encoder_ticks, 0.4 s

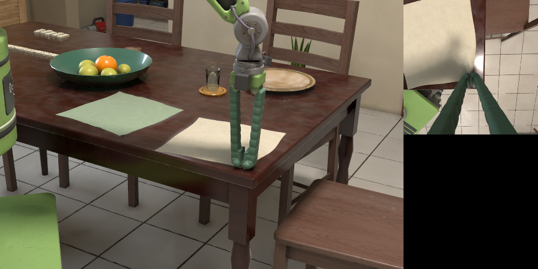R joints 16 68 70 0 42 -68, 732 -186 22, 0 0 -100, 79 -62 0, 2. Torso joints 54. Camera 282 -1493 655, 24 89 -38, 97 -25 2
2227,2821,2844,2049,2527,1278,2,54

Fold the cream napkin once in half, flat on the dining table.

2224,2804,2864,2049,2524,1281,0,54
